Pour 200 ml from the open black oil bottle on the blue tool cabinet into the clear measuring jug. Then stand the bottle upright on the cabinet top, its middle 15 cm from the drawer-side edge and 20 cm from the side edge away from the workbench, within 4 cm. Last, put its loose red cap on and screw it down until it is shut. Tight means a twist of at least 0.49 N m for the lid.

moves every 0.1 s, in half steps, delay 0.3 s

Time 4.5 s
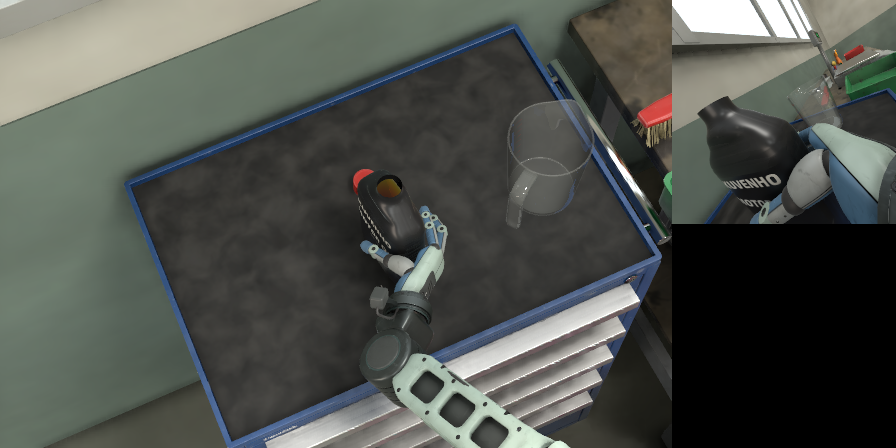C564 R503854417452526584587500550080t513493604i518585605m503586605r490586602l476586587e565798293

Rt500505500i500496500m500495500r500495500
Rt500505500i500496500m500495500r500495500l501496501
Rt500505500i500496500m500495500r500495500l500495502
Rt500505500i500496500m500495500r500495500l500494501
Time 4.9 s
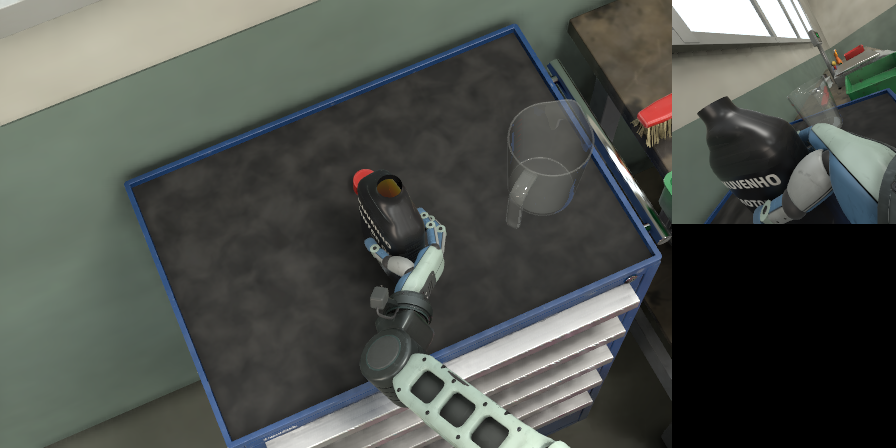C564 R503854417452526584587500550068t513499604i518579605m503580605r490580602l476582589e565798293

Rt500505500i500496500m500495500r500495500l500495500
Rt500505500i500501500m500495500r500495500l500496500
Rt500506500i500498500m500499500r500499500
Rt501520498i500490499m500496499r500498500
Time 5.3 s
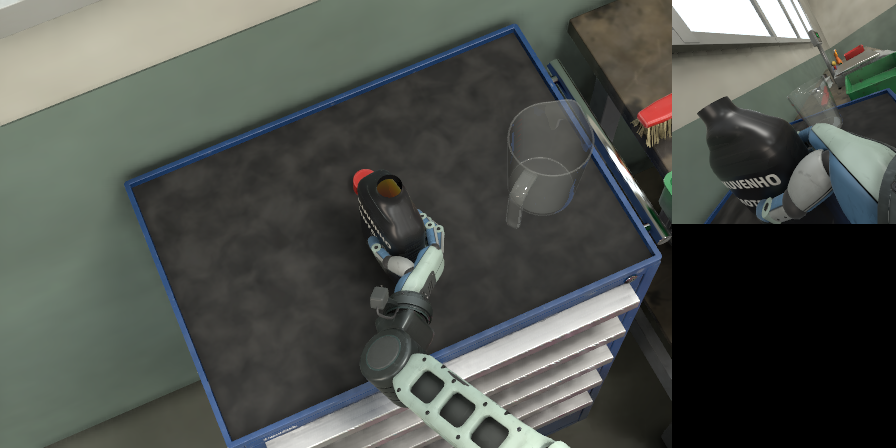C564 R503854417452526584587500550056t513505604i518574605m503574605r490574602l477574592e565798293

Rt502533493i500483498m500492498r500496500l500498500
Rt503536491i500482498m500490498r500495500
Rt503537490i499480497m500488498l500497500
R503494499r500495500l500496501
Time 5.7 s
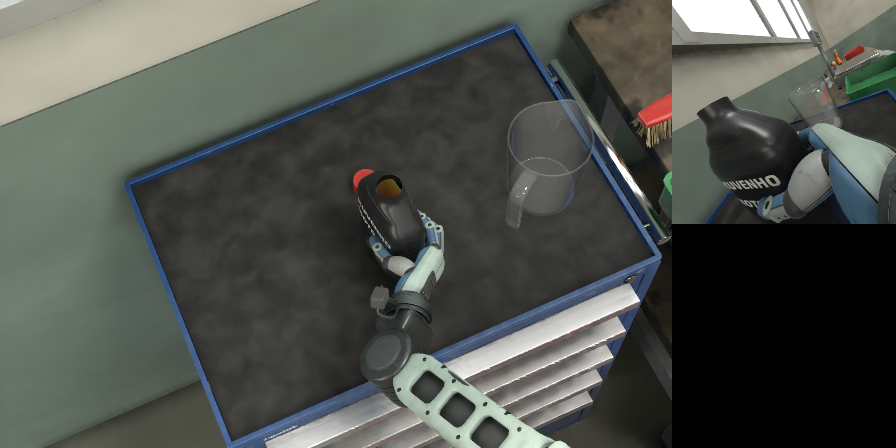C564 R503854417452526584587500550053t513507604i518572605m503573605r490572602l477571592e565798293

R503484499
R504468500t503537490
R506448506500506504500r501494499l501498500
R509432512500510509500
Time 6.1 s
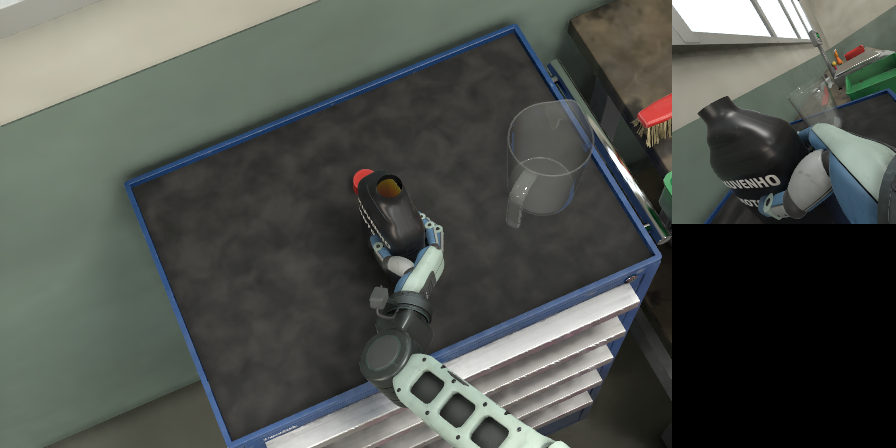C564 R503853417452526584587499550051t513508605i517572605m503572605r489572602l477571592e565798293

R515446527500518516500
R522470538500526521500
R524486546499530522500
R524488546498530524500
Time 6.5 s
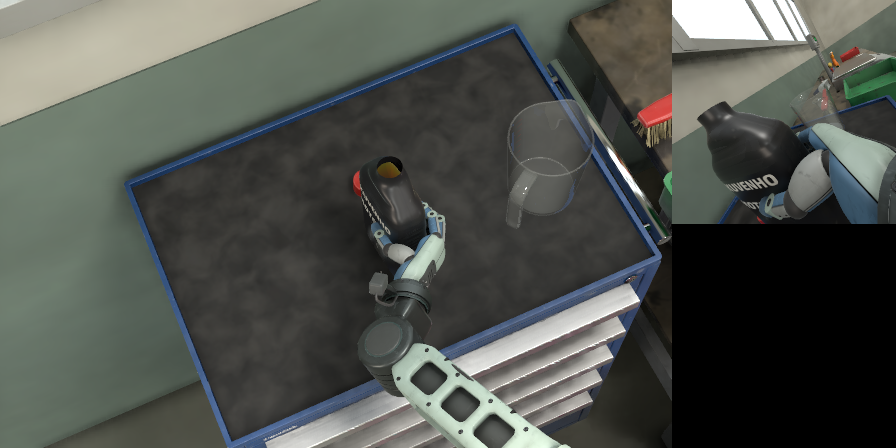C564 R504845418455526585589503546051t512508605i516572605m502572605r489572602l477571592e566798291

R524488546498530524500
R524488546498532524500l500496501
R524488546496532523500
R523486545497530521500e494512563
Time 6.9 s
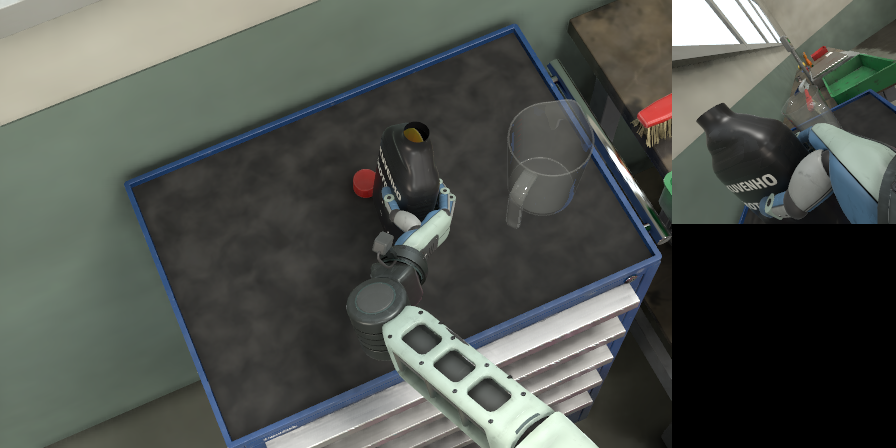C564 R509841428469521593595518527051t511508605i516572605m502572605r489572602l477571591e563799301

R523486545499530522500i501480498l500498500
R526488547500530525500
R525488542499526527500
R527490534500524528500t505537489l500496501
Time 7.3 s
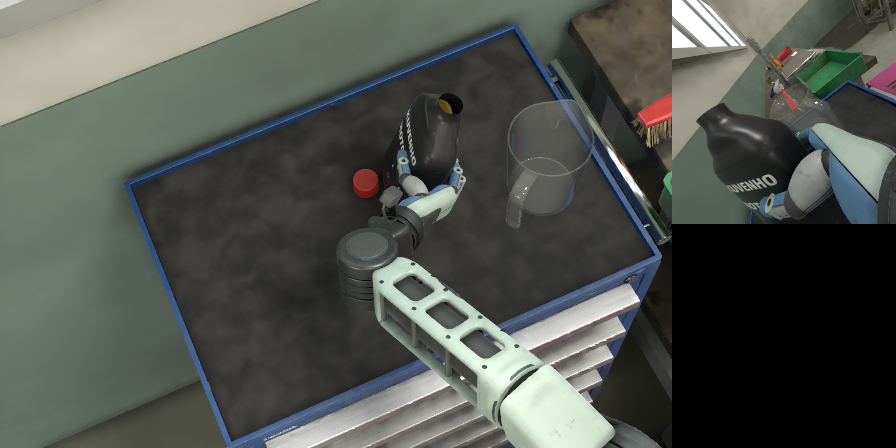C564 R514839438488521597594534504051t511508605i516572605m502572605r489572602l477571592e561801314

R528492523504518530500
R527494513506512531500
R526494503507506532500t506537490r500494500l499497500
R525498496508502530500
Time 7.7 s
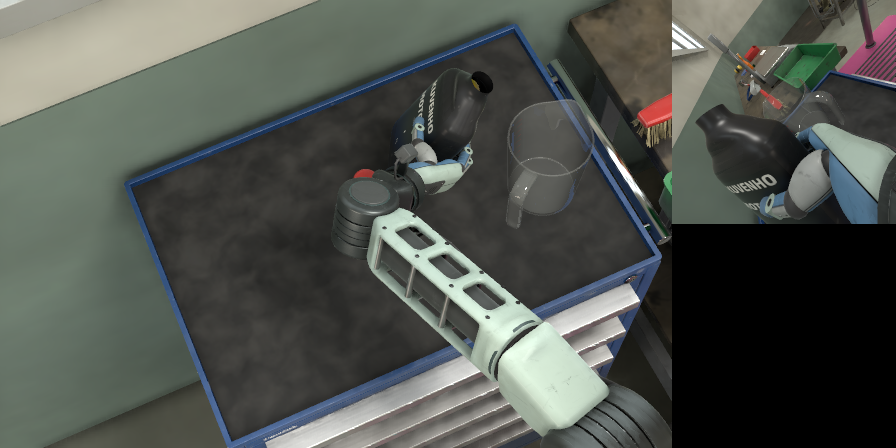C564 R520838448504521598584551485051t511508605i517572605m502572605r489572602l477571591e560804326

R523498492507500527500
R519496495506500522500t504536490i501479497l500496501
R514496496505500515500
R509496496504500509500
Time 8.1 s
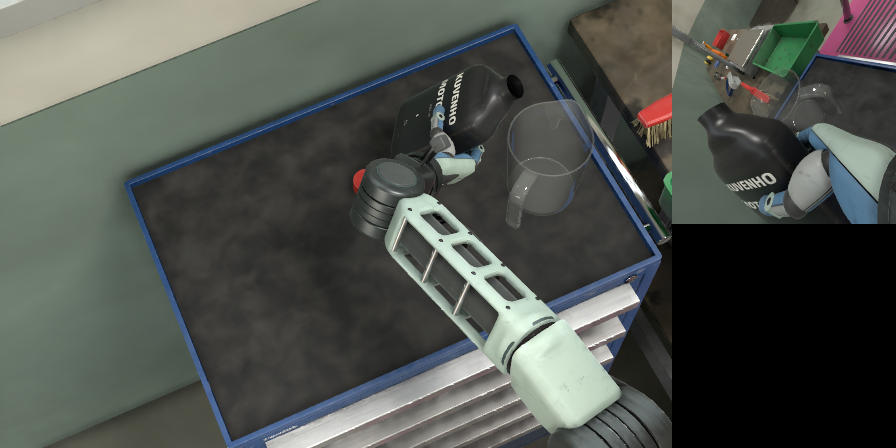C564 R525838450506518598570570483051t512509605i517572605m502572605r489572602l476571591e562803323

R506496497501500505500
hold
hold
Rl500497500
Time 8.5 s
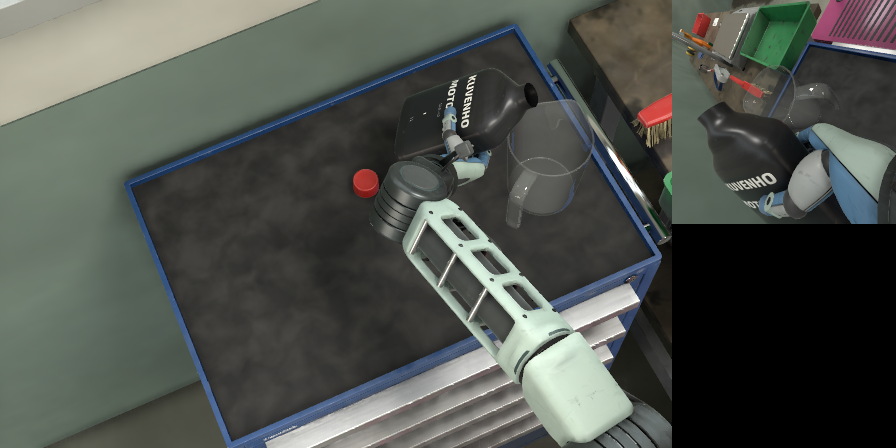C564 R528838449504516599561578485051t513509605i517572605m503572605r489572602l476571592e564801319

hold
hold
R501494498505504507500
R498492499509506512500
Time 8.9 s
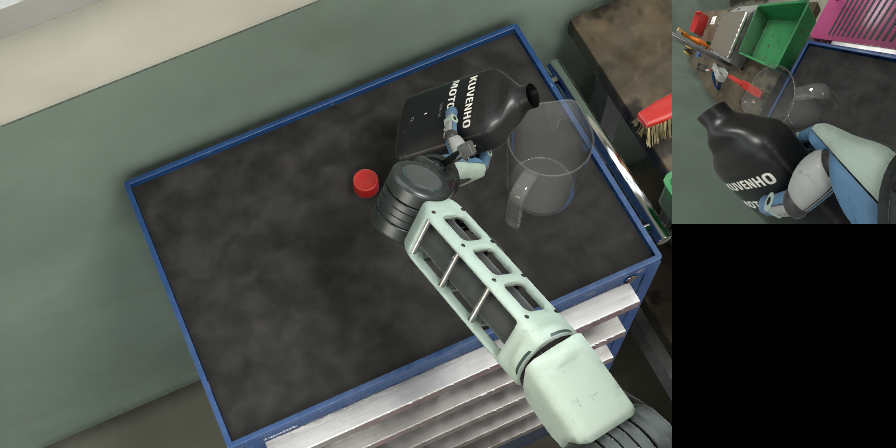C564 R528838449504516599561578485051t513509605i517572605m503572605r489572602l477571592e564801319

R497492501512508516500
R496490502511510520500
R496490502512508523500
R495488501513506521500
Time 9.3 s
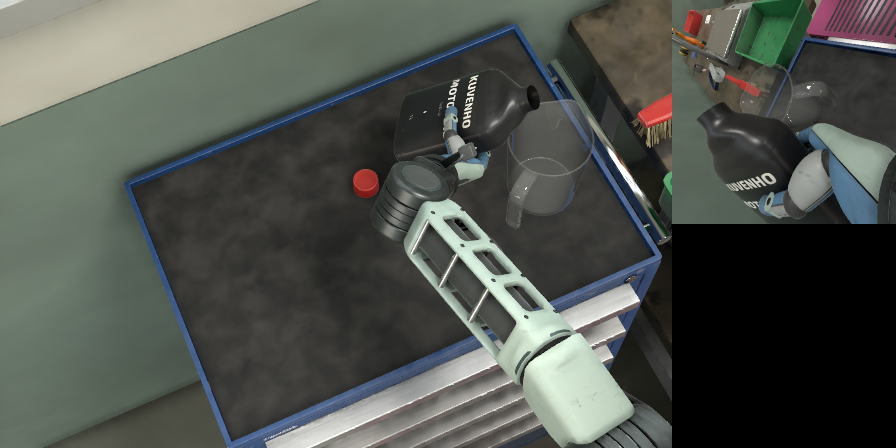C564 R527838449505513599557581486051t512509605i517572605m503572605r489572602l477571591e564801319

R497486501511506520500t503539488i500476496m501485498r500495500l500496501
R497486501509504521500
R498488499507502520500
R499488497506500517500l500497500
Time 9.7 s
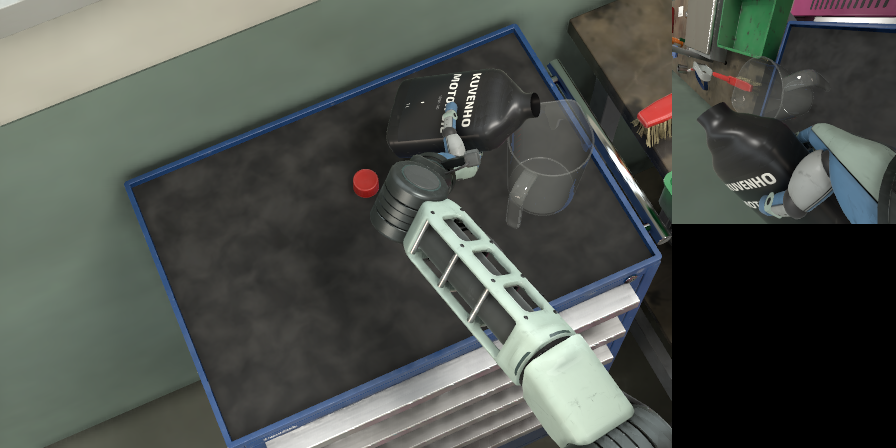C564 R526837450510506599544589490051t513509605i517572605m503572605r489572602l477571591e563801319

hold
R503494499
hold
Rt504539488l500495501
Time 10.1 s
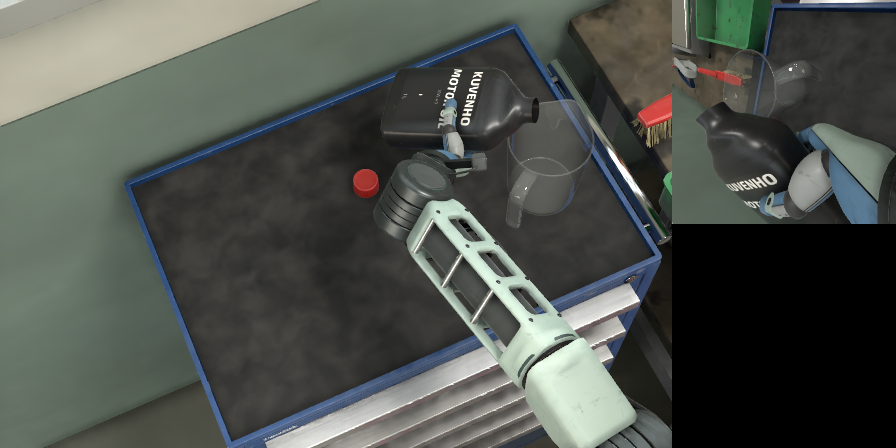C564 R525835450511503599531595494051t512509605i517572605m503572605r489573602l477572591e564801317

hold
hold
R501494498501500505500
R501492498504500509500
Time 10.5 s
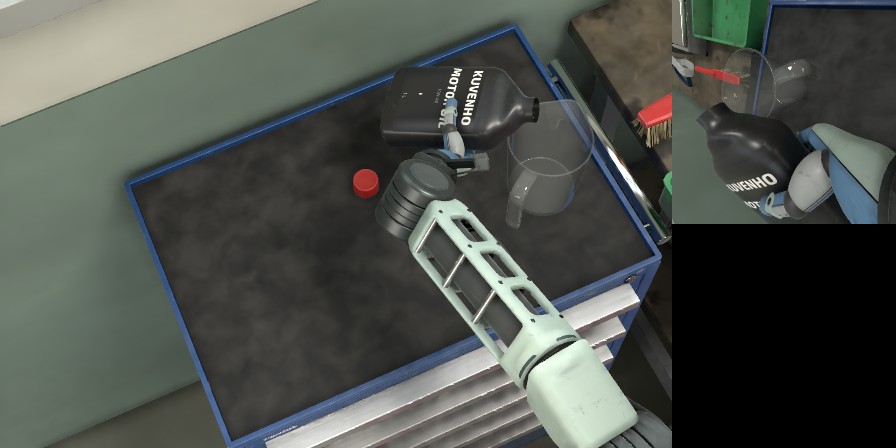C564 R525835450511503599530595494051t512509605i517572605m503572605r489573602l477572591e564801317

R501490498504500509500
R503490499504500509500
hold
R504494498502500504500
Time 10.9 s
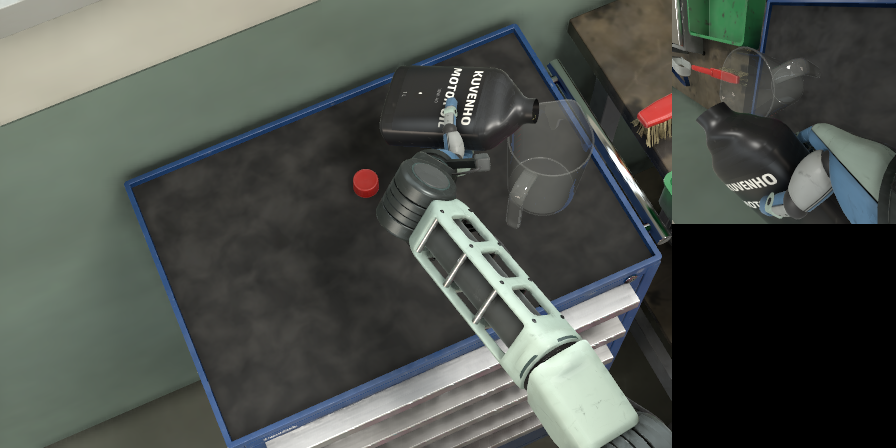C564 R525835450511502599527596495051t512509605i517572605m503572605r489573602l477571591e564801316

R501494498
hold
hold
hold
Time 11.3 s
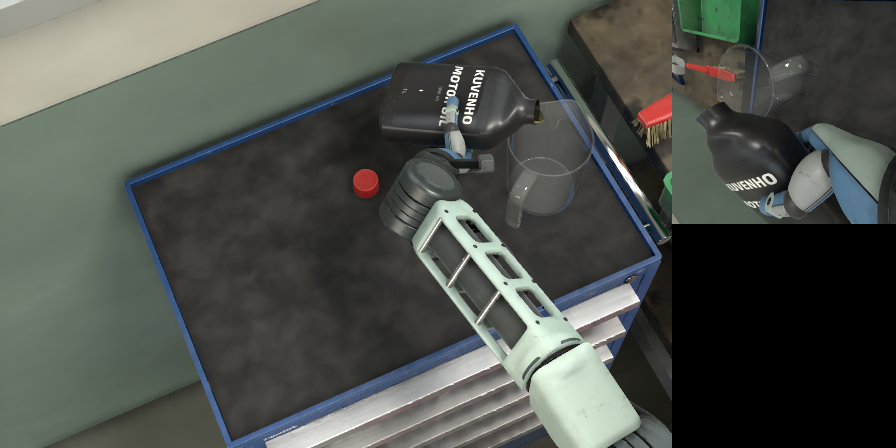C564 R525834450511501599523597496051t512509605i517572605m503572605r489573602l477571591e564801316

R504494498501500505500
R504492498502500508500
R503490499504500509500
R501490498504500509500
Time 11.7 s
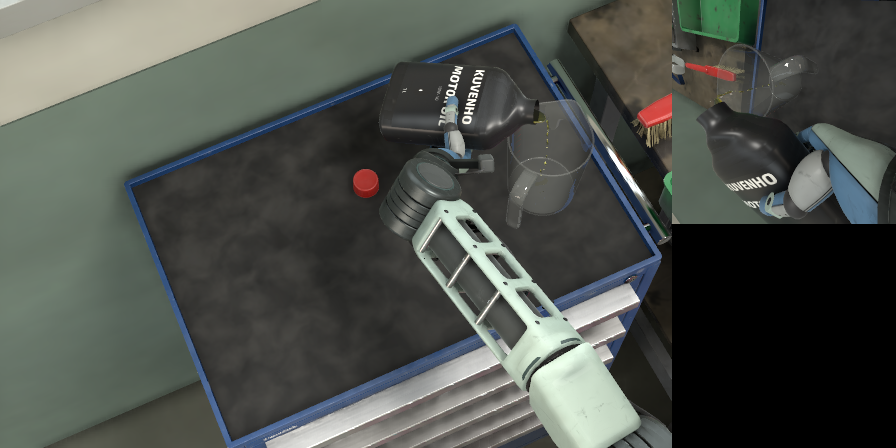C564 R525834450511501599523597496051t512509605i517572605m503572605r489573602l477571591e564801316

R501492498503500506500
hold
hold
R504494498
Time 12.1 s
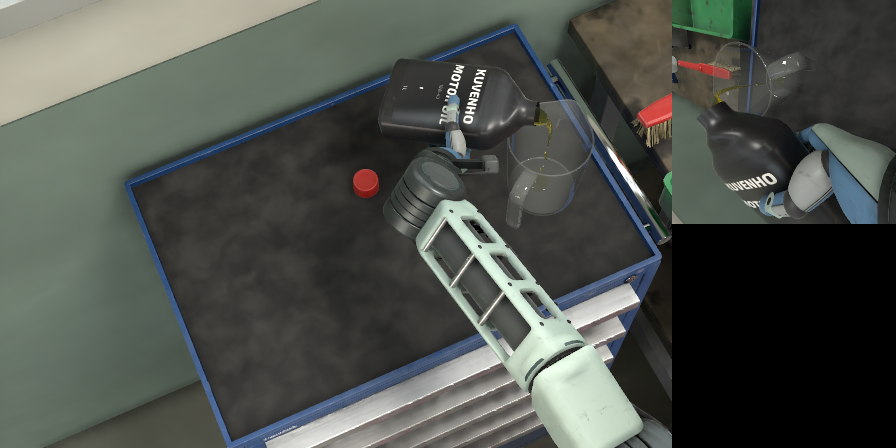C564 R525833450511501599517598497051t512509605i517572605m503572605r489573602l477571591e565800315

R504494498501500503500
R503492499501500505500
hold
R503494499502500504500
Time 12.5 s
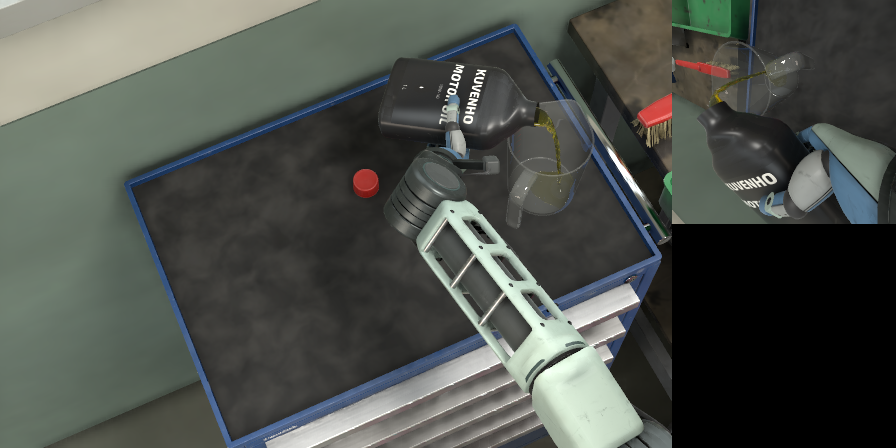C564 R525833450511500599517599498051t512509605i517572605m503572605r489573602l477571591e565800314

hold
hold
hold
hold
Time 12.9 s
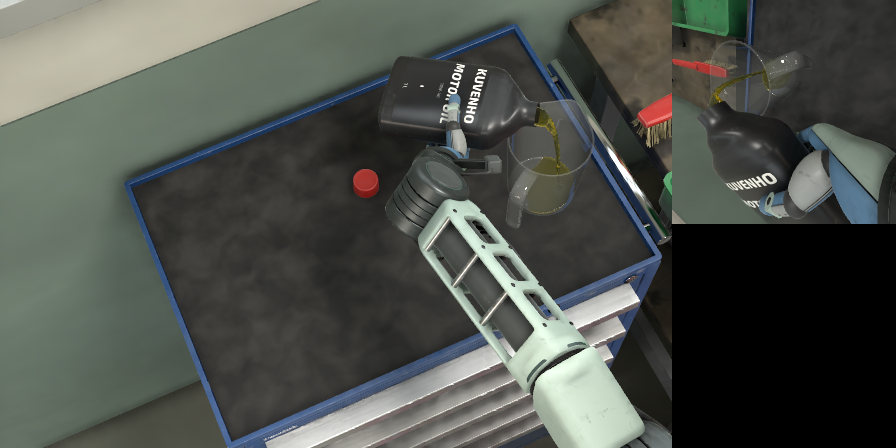C564 R525833450511500599514599498051t512509605i517572605m503572605r489573602l477571591e565800314

R504494498501500503500
hold
hold
R503494499502500501500
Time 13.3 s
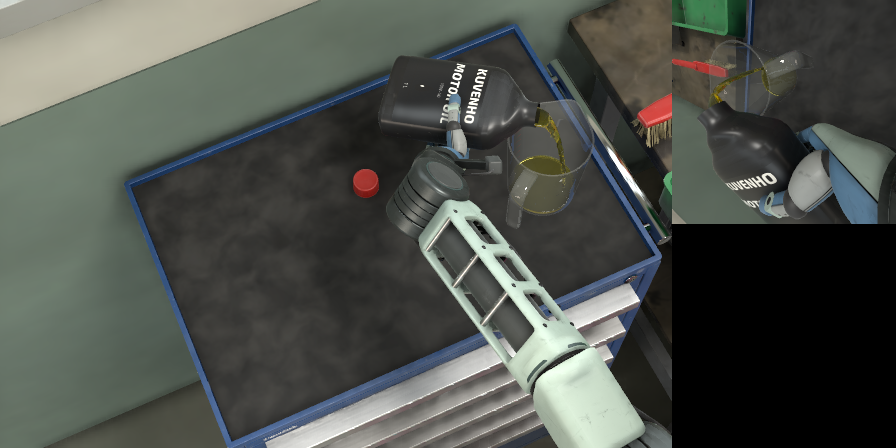C564 R525833450511500599514599498051t513509605i517572605m503572605r489572602l477571591e565800314

hold
hold
hold
R501494498502500504500
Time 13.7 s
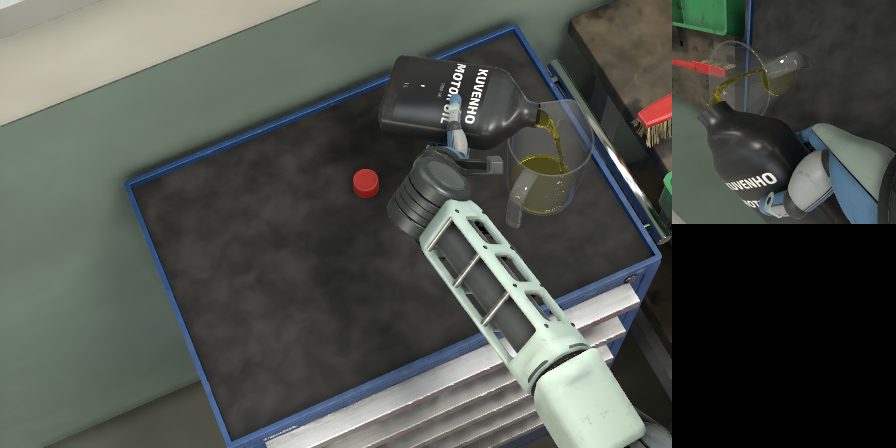C564 R525832450511500599513599498051t513509605i517572605m503572605r489572602l477571591e565800314

R503494499503500506500
hold
hold
hold
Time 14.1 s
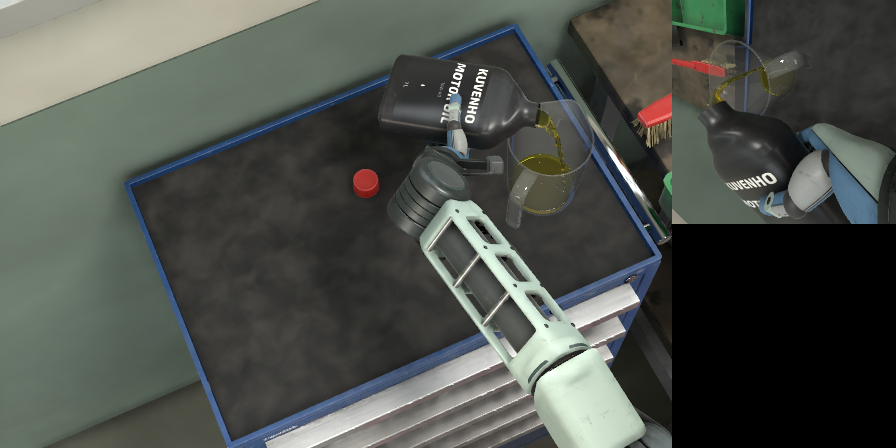C564 R525832450511500599512599499051t513509605i517572605m503572605r489572602l477571591e565800314

hold
hold
hold
hold
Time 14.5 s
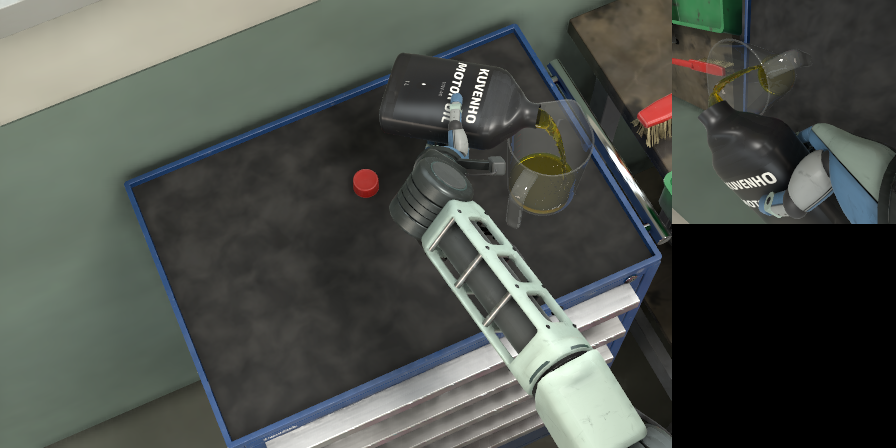C564 R525832450511500599511599499051t513509605i517572605m503572605r489572602l477571592e565800313

hold
hold
hold
hold
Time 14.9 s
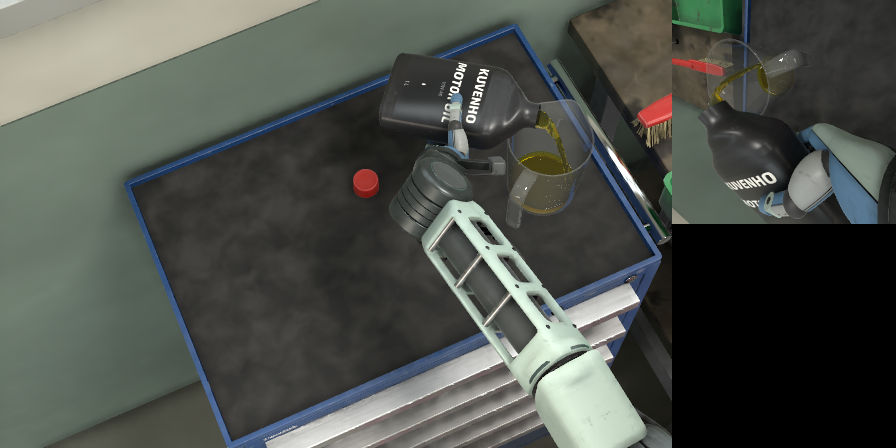C564 R525832450511500599511599499051t513509605i517572605m503572605r489572602l477571592e565800313

hold
hold
hold
hold
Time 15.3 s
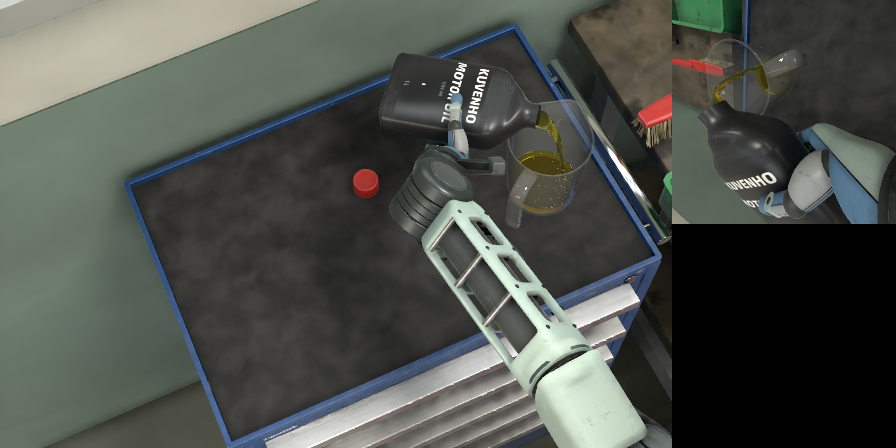C564 R525832450511500599511599499051t513509605i517572605m503572605r489572602l477571592e565800313

hold
hold
hold
hold
